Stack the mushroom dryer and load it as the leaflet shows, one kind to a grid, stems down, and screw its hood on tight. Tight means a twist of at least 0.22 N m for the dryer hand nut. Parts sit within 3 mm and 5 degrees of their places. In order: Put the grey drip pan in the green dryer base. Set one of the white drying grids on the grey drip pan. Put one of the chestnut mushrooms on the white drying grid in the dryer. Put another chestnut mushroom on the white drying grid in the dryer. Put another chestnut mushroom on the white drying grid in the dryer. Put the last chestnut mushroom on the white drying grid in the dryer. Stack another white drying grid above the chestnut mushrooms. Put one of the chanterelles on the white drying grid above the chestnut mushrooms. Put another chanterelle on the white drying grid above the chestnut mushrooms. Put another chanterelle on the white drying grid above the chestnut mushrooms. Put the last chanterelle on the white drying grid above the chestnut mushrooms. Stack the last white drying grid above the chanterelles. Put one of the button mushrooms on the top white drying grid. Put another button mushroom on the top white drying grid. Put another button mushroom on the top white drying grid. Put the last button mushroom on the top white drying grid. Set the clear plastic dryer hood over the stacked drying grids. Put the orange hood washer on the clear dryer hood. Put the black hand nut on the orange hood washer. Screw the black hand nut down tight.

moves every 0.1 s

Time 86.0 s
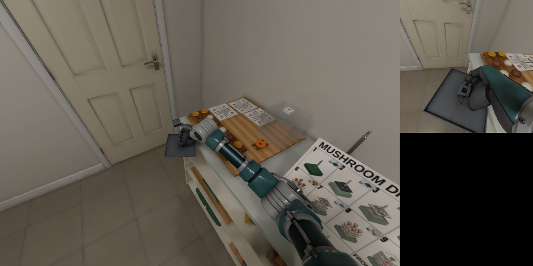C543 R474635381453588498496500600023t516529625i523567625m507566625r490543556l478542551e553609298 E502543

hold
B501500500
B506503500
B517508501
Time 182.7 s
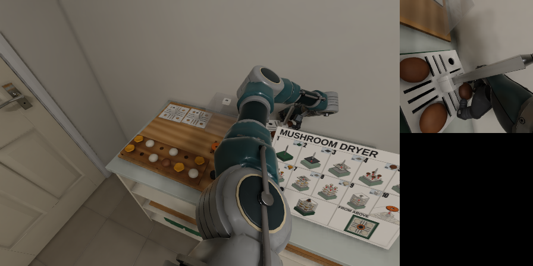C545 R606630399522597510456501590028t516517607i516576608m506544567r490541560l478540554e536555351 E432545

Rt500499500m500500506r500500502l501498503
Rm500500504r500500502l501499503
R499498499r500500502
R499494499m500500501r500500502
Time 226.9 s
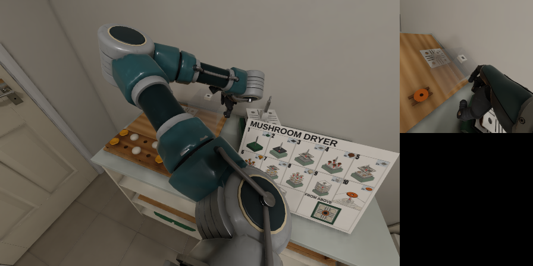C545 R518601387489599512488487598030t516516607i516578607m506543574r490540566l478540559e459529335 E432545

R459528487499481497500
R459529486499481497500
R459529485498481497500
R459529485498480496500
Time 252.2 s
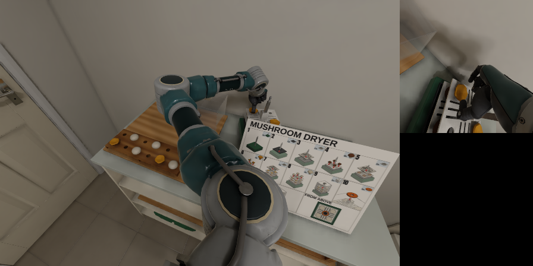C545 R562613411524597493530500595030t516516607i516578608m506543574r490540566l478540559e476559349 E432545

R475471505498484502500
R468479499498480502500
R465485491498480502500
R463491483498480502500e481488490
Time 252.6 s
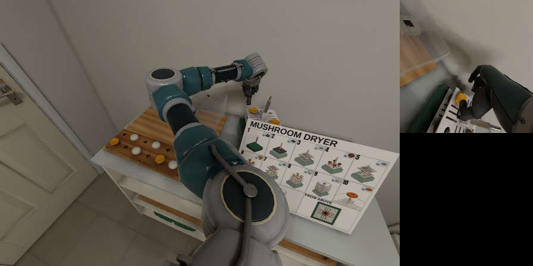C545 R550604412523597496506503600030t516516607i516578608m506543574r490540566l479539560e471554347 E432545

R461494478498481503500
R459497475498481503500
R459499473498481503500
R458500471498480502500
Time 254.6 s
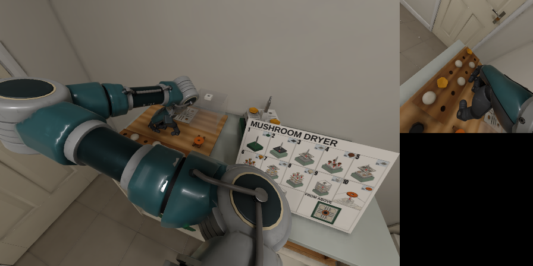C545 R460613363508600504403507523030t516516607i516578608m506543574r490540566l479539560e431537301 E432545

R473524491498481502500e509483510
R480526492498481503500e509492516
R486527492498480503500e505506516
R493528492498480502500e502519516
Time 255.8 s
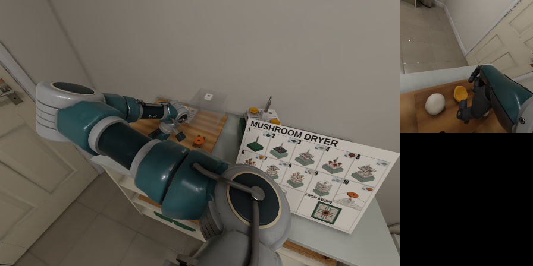C545 R451637355500600500407500462030t516516607i516578608m506543574r490540566l479539560e435545312 E432545

hold
R501504499
R500510499
R500517499500500499500
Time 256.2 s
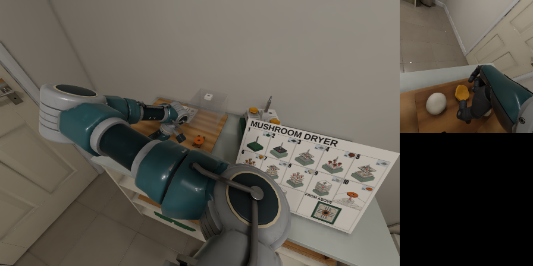C545 R451640355500600500407500462030t516516607i516578608m506543574r490540566l479539560e435547313 E432545

R500520499t500503499i501498499
R501519499t500505499i501496499
R501513500501500500500t500505500i500495500
R500507499t500504500i500495500
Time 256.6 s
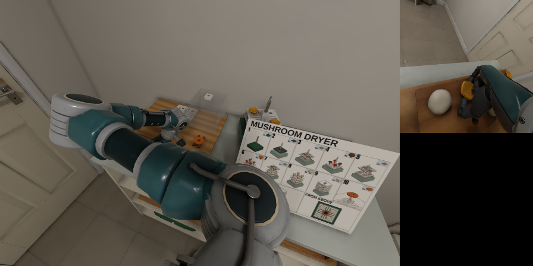C545 R451647355501600500407500462024t516520606i516574607m506543574r490540566l479539560e435552314 E432545

Ri500495500
Rt500499500i500499500
R501500499t500502499i500498499m500500499r500500499l500500499
R502497499t500505499i500496499m500500497r500500497l500500497
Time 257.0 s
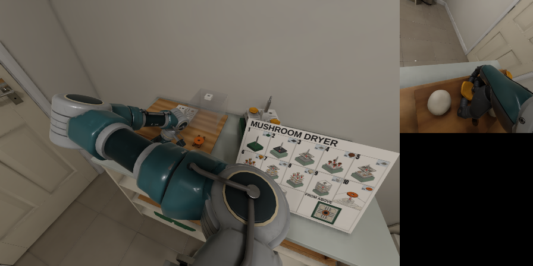C545 R451647355501600500407500462023t516520606i517573607m506543574r490540566l479539559e435552314 E432545

R501492499i501495499
R500481498t501506499i501494499m500500497r500500497l501500497e500486498
R500472498i501494499m500500497r500500497
R501471498t501506499m500500497l501501498
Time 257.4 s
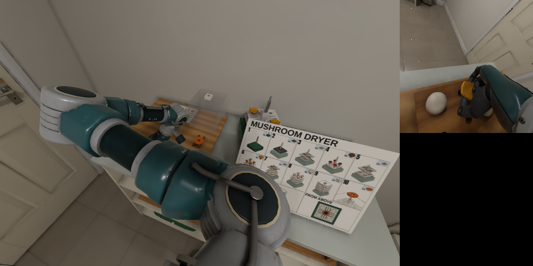C545 R451639355501600500407501462021t517521606i517572607m506544569r491540561l479539555e435547312 E432545

R501478499i501494499m500500497r500500497l500500498
R500487499m500500497l500500498
Rm500500497r499500497l500500498
hold
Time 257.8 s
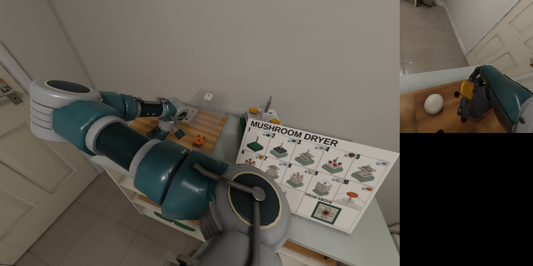C545 R451635355501600500407501462021t517521606i517572607m506544565r490540558l479540553e435544311 E432545

Rm500501497r500501498l500501499
R502499499
R506494499500502500500t500505499i500495499l500501499
R512488501500505500500t500504499r499501499l500501499
R522477504500508500500i500496499r499502499
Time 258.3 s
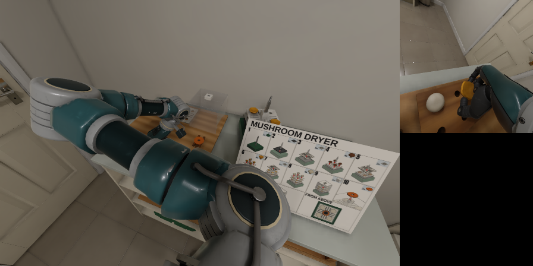C545 R454633355501600500406501465022t517521606i517572608m506545563r490541557l478541551e435542311 E432545

R531469508500512500500t500503499m500500501
R537464513500515500500r500501501l500500501e516479518
R540465517500517500500e520477521
R541467521500517500500m500500501e523481524
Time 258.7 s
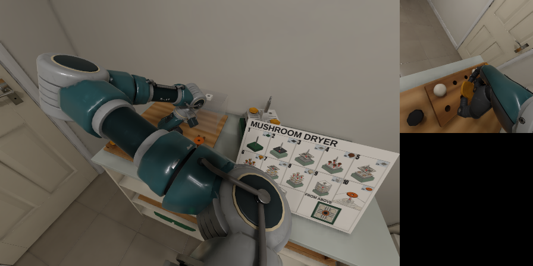C545 R467619361501600500401501484022t517521606i517572608m506545564r490542557l478541552e441534318 E432545

R542469523500518500500r500500501
R542472525500518500500m500500501l501500501
R544474525500519500500m500500501
R545477526501519500500
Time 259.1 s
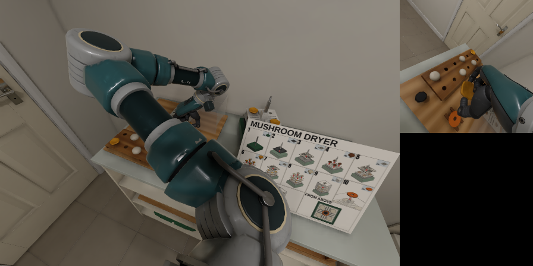C545 R484608371500600499400500510022t517521606i517572608m506545565r490542558l479541553e451529327 E432545

R546479525501519500500
R548480524500518500500
R549481522500518500500
R550482520500518499500
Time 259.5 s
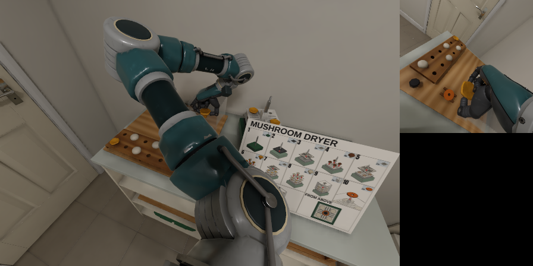C545 R503600382500600499406500535022t517521606i517572608m506545565r490542558l479541553e463527337 E432545

R551483518501518499500
R552484516501518500500e536496518
R553484513501517500500
R554485511500517500500
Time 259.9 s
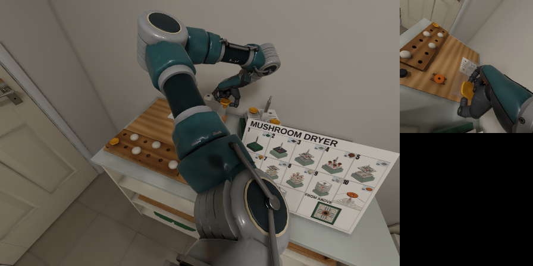C545 R522594388500600500416500555022t517521606i517572608m506545565r490542558l479541553e477525344 E432545

R555485509500517499500
R555486506500516499500
R555486504501516500500
R556488501501516500500
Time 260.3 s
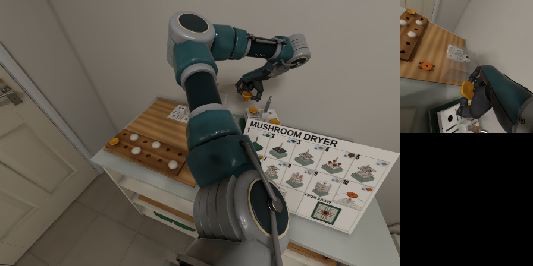C545 R546587392500600500433500575022t517521606i517572608m506545565r490542558l479541553e491526349 E432545

R556489499501515500500
R557492498500514499500
R556497498500514499500
R554509500500512500500e544514504
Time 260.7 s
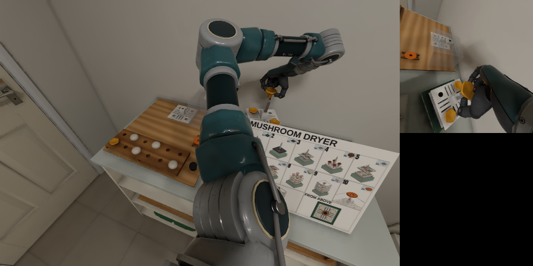C545 R569584392500600500450500587022t517521606i517572608m506545565r490542558l479541553e507530352 E432545

R548520504501510500500
R535534512501506500500
R521543520
R508546525500499499500
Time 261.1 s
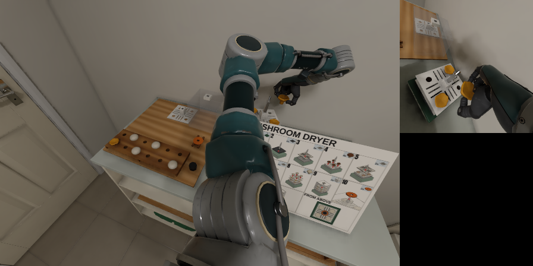C545 R584594396499600500459500591022t517521606i517572608m506545565r490542558l479541553e521538353 E432545

R500542525
R497532520501498499500
R496520513501498499500
R497509506
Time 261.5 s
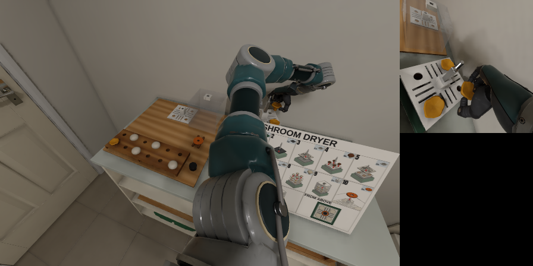C545 R585611405500600499457500590022t517521606i517572608m506545565r490542558l479541553e527543353 E432545

R498502501
hold
R499499499501500500500
R499499499
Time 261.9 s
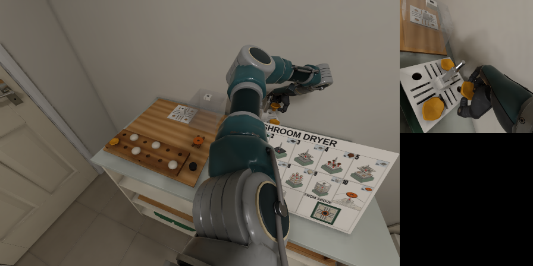C545 R585611406500600500456500590022t517521606i517572608m506545565r490542558l479541553e527543353 E432545

hold
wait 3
R498499499
hold
hold
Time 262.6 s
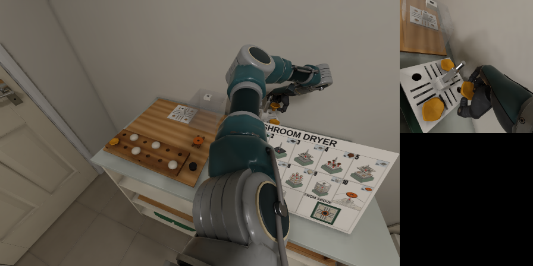C545 R585611406500600500456500590022t517521606i517572608m506545565r490542558l479541553e527543353 E432545

hold
R498503501
R497506503
R496511505
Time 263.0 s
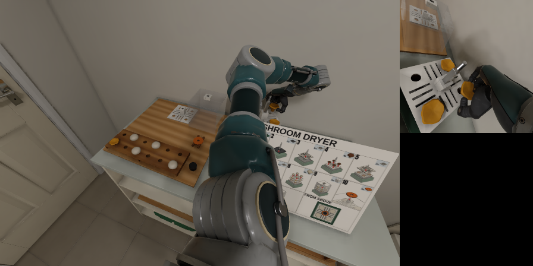C545 R584613407500600500456500590022t517521606i517572608m506545565r490542558l479541553e527543353 E432545

R497513505
R497514504
R498513501
R498511499
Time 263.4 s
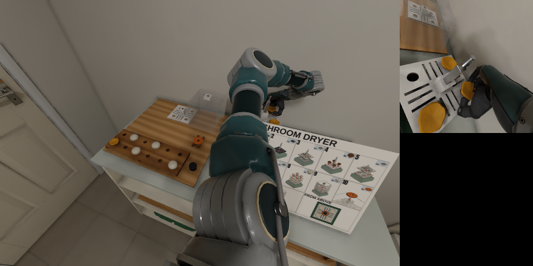C545 R583619409500600500456500590022t517521606i517572608m506545565r490542558l479541553e528545353 E432545

R499508499
R499504499
hold
hold
Rt500502500i501497499m500500501
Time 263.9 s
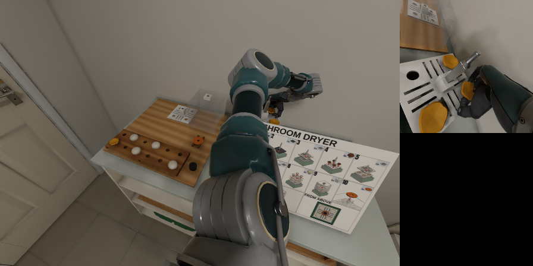C545 R583621409500600500456500590022t517521606i517572608m506545565r490542558l479541553e529545353 E432545

Rt500501500i500499500m500500501
Rt500499500i500501500m500500499
Rt500499500m500500499
Rt500498500i500502500
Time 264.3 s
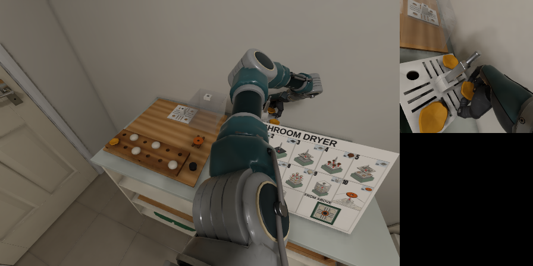C545 R583621409500600500456500590024t517520607i517574608m506545565r490542558l479541553e529545353 E432545

Rt499497500i500502500
Rt499495501i499505500m500500502r500500501l500500501
Rm500499505r500500503
Rt500498500m500500506r500501503l501497503
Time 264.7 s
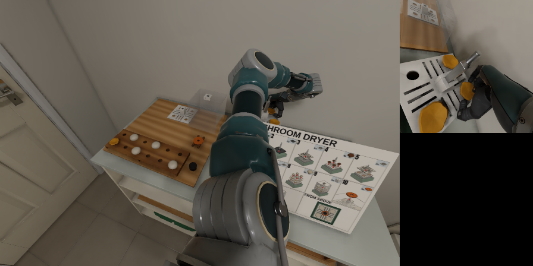C545 R583621409500600500456500590031t516515608i516578608m506544569r490542560l478541554e529545353 E432545

Rm500500505r500498505l501498503
Rm500500504l500499503
R499494499r500498503l500500502
R499488498r500500502l500500502
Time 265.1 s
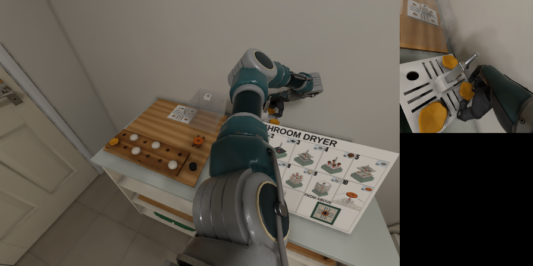C545 R583619409500600500456500590031t516515607i516579608m506544573r490540565l479539558e529545353 E432545

R498476497m500500501
R497465495r500500501l500500502
R492454488
R487449481e478480500
